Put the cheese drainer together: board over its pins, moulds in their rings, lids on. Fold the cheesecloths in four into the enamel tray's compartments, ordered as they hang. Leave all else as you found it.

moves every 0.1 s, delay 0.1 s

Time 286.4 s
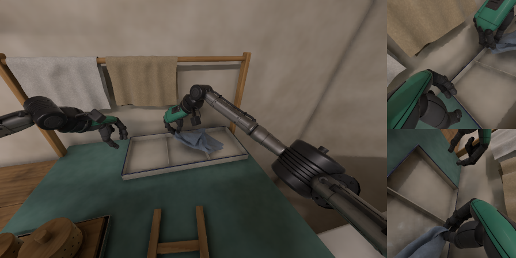C533 R480584373501594534400501501000t515538626i524553626m507553627r490543556l478542550e558557299 L432579348515598512488514402030t515475624i523431626m506431625r490460566l479461560e377539246 E494526

R478511500 L477500495497496498500
R480510499 L478500496498496498500e496496489
R484507498 L483500497498497498500
R489505499 L488499498499497499500
R494502499 L493499498499499500500
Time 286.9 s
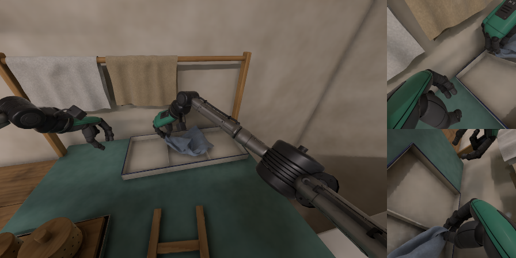C533 R470590373501594534400501501000t515538626i524553626m507553627r490543556l478542550e550557299 L421579346518598509495510401030t515475624i523431626m506431625r490460566l479461560e375538240 E494526

R497501499
R499501500
R499500500 L500500500
hold
hold
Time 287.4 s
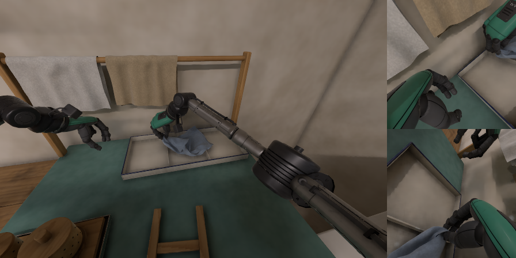C533 R468590373501594535400501501000t515538626i524553626m507553627r490543556l478542550e548557299 L419578345518598508496509400030t515475624i523431626m506431625r490460566l479461560e375538240 E494526

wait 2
R501501500
R500502499500500499500
R500505499500500498500
R499507499500500496500
R499509499500501495500
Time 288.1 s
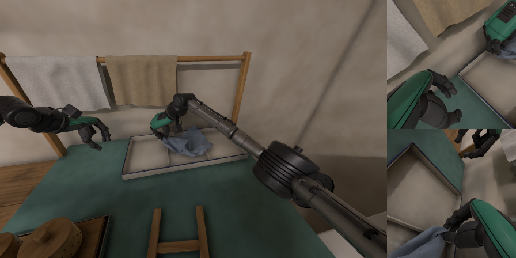C533 R468591372502594535400502501000t515538626i524553626m507553627r490543556l478542550e548557299 L419579345518598508496509400030t515475624i523431626m506431625r490460566l479461560e375538240 E494526

R499508499500501495500
R500506499
R500503499500500498500
hold
hold
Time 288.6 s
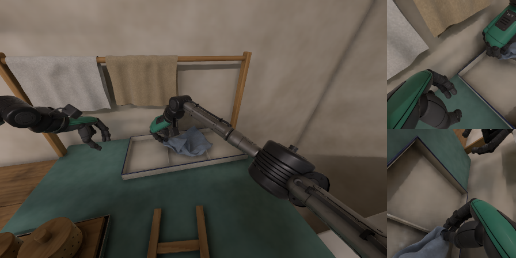C533 R468595372508594534400508502000t515538626i524553626m507552626r490543556l478542550e545557299 L419579345518598508496509400030t515475624i523431626m506431625r490460566l479461560e375538240 E494526

hold
Rt501517494i498492497m499493496r500500501l500500501
Rt501505497i500502499m500502498r500499502
Rt500492499i500515501m500513499r500498505l501498504
Rt500487499i500517500m500516499r500498509l501498505
Rt500484500i499514499m499515500
Rt500491500i500505499m499507500l500499503
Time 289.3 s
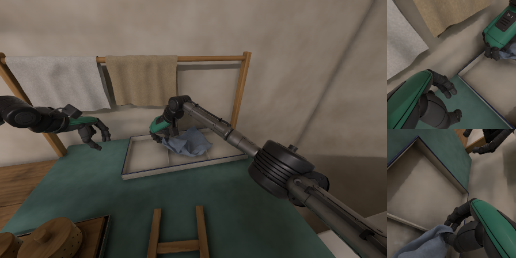C533 R468595372509593534400509502016t515533625i524564627m507563625r490541561l479540554e545557299 L419579345518598508496509400030t515475624i523431626m506431625r490460566l479461560e375538240 E494526

Rm500502500r500500502
Rl500500502
hold
Rl500500502
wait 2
R500498500l501500501
R500496499500500501500 L501499501
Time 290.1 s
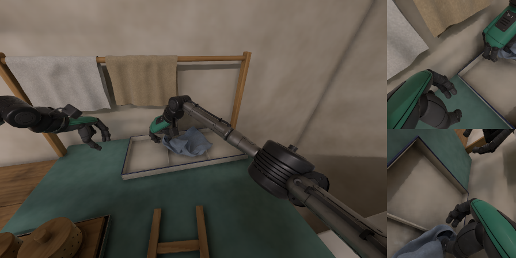C533 R468595372509593534400508502031t515524625i524570626m507569625r490541566l478539559e545557299 L419579345518598508496509400030t515475624i523431626m506431625r490460566l479461560e375538240 E494526

R501492499500501501500 L502499501
R502489499500501501500 L503500502
R503486499499502502500 L504501502
R504485499499504503500 L506502503500499500500
R509486499499507504500 L509502505
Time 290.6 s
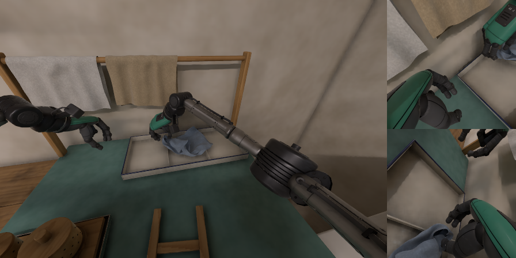C533 R468591372507594534400507504031t515524625i524570626m507569625r490541566l479539560e547556299 L420579346518598508496509400030t515475624i523431626m506431625r490460566l479461560e375538241 E494526

R514488500498510505500 L513502506500499499500
R519489501497512506500 L517503508500499499500
R522490502496514507500e525503498 L521503509500498499500
R524490502496516508500 L522503510
R525490502496517508500 L523502510500498499500
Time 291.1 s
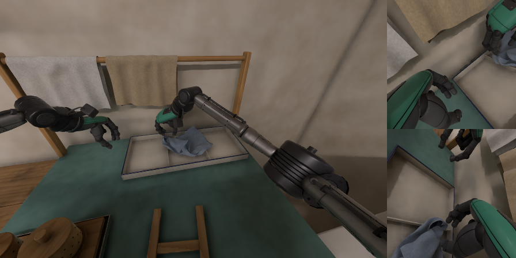C533 R475585372504595529402498521031t515524625i524570626m507569625r490541566l479539560e556558299 L427580350519598508499508400030t515475624i523431626m506431625r490460566l479461560e377538246 E494526

R525490502497517508500 L523503510
R526492502497517508500 L522502510500498499500
R528494503497516508500 L522502510500498499500
R530495504497516507500 L523502510500498498500
R531497506497517507500 L522502511500499498500
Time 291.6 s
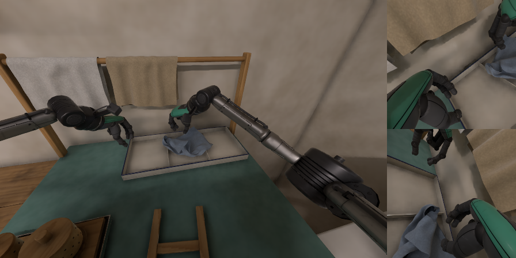C533 R488581373498597524414486549031t515524625i524570626m507569625r490541566l479539560e569562297 L438582355520598508502508400030t515475624i523431626m506431625r490460566l479461560e381539255 E494526

R531499507498517507500 L522502511499499498500
R531501508499517507500 L522502511499499498500
R532501507499517507500 L522501511
R531500507499517507500 L522501511499499498500
R530500506499516507500e519503490 L522501511e514498516
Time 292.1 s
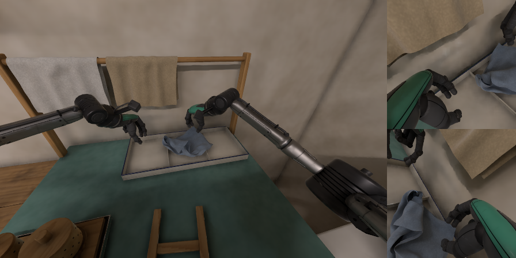C533 R503581376492597522434478572031t515524625i524570626m507569625r490541566l479539560e580565292 L450583361523597507504506400030t515475624i523431626m506431625r490460566l479461560e388540264 E494526

R525500505499513506500 L518501509499499498500
R519500504499510504500 L513500507500499499500
R511500502500506502500 L508500504
R506500501500503501500 L504499503
hold
